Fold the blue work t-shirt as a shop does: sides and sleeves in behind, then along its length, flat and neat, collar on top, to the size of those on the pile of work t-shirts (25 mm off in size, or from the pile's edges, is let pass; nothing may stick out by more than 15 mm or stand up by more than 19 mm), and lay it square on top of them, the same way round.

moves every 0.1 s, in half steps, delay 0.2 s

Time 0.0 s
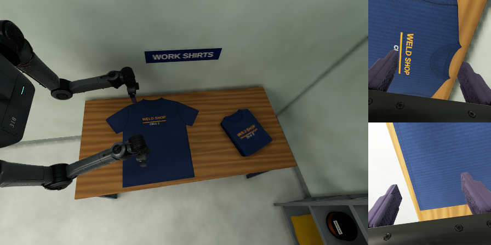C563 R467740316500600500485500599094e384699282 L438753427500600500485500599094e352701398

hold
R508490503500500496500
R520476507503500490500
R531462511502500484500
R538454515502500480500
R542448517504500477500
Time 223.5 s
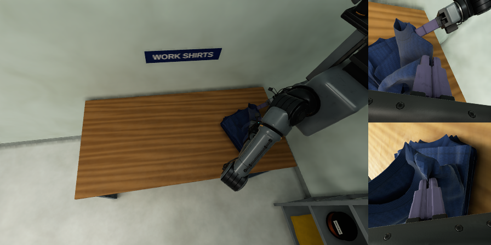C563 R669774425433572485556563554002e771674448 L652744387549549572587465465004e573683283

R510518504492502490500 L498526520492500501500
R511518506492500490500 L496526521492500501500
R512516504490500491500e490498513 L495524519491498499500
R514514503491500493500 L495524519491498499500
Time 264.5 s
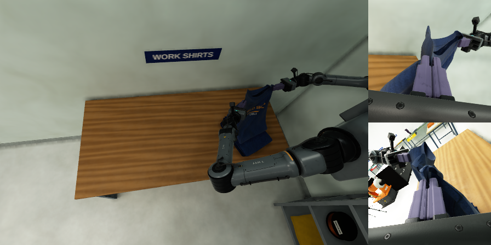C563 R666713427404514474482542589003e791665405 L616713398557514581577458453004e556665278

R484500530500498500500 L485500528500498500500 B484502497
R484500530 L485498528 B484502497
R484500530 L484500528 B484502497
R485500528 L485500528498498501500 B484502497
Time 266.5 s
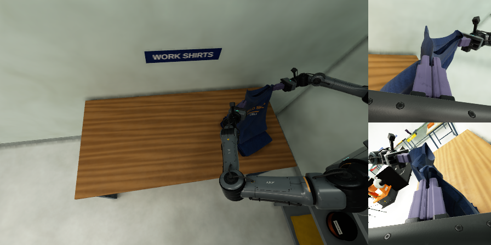C563 R667713427404514475483542589003e778667386 L616713398557514581577458453004e567670272

R494500511 L492500512 B493501499
R493500509 L496500510500498500500 B494501499
R494498511 L496500510 B494501499
R496498510 L493500509 B495501499
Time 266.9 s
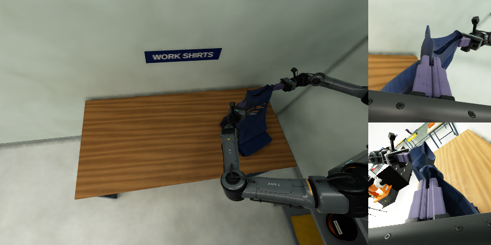C563 R667713427404514474482542589003e776667384 L616713398557514581577458453004e569671271

R497502508 L496500506 B496501499
R496500506 L496498506 B496500499
R496498506 L496500506
R500500504 B498500500
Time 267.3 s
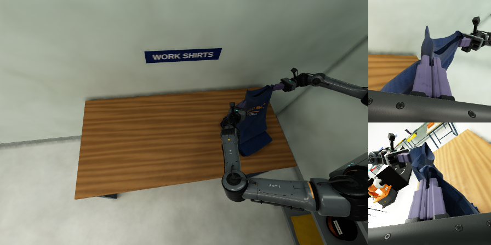C563 R666713427404514475482542589003e775667383 L616713398557514581577458453004e570671271

hold
R498500501 L498498501
hold
hold
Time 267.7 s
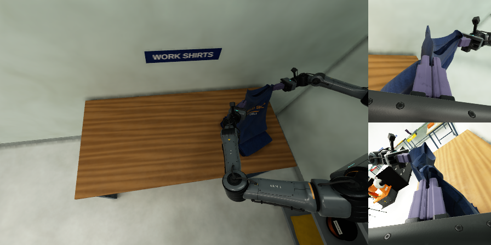C563 R666713427404514475482542589003e774667382 L615713398557514581577458453004e570671271

hold
hold
hold
hold
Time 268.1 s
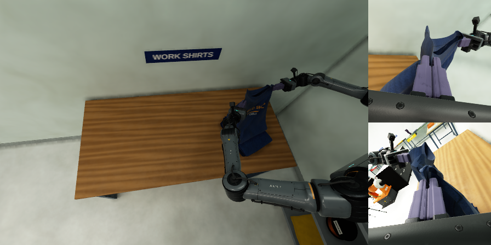C563 R666713427404514475483542589003e774666382 L615713398557514581577458453004e570671271

hold
hold
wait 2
R499480498501502502500 L498480505
R499458498501506502500 L497458508502500499500
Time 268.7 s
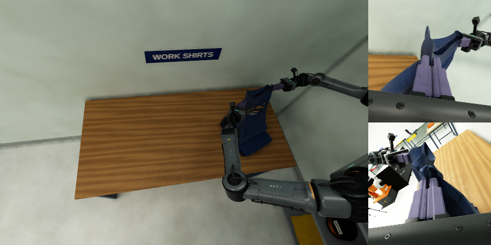C563 R666713427404514475483542589003e774666382 L615713398557514581577458453004e570671271

R499444498503508503500 L495444513504500500500
R500438496502508504500 L495440513
R500432496502510504500 L495432515504502500500
R500424496502512504500 L495424515
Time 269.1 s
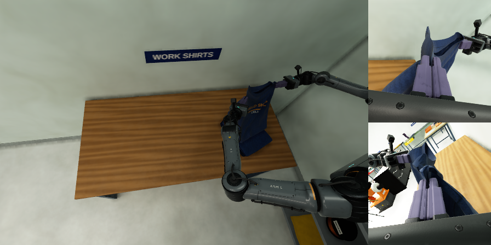C563 R666702426403512480487541590003e782665381 L614702401557513581577458452004e568667271

R500418496502512506500 L494418518504500498500
R500416496504512505500 L492416518504500500500
R500412494504512505500 L493412520506502500500
R500410496502514506500 L493408520506502500500
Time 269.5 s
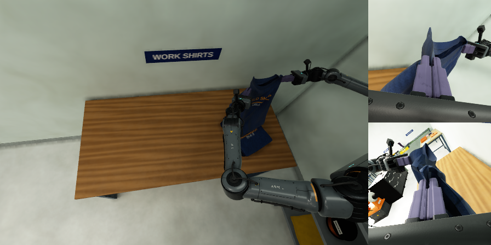C563 R666685425401510489494539592003e791662378 L613685404557510581577460451004e566662272

R500408496502514506500 L493408520504502500500
R500406494502514506500 L492408518504500500500
R500406494503514503500 L493408520506500500500
R502408495503514503500 L492410518
